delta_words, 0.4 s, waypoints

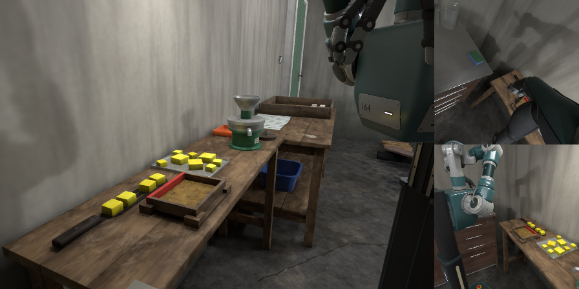R 223 -9 359, 0 100 0, -100 0 -6, 96, tips 15 -12 123, 21 106 124, 4 106 125, -13 107 122, -28 104 102. Base. Camera 418, 0 30 95, 100 0 0

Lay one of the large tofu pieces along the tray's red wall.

R right 1 down 96 near 1 tipaway 0 B500500500
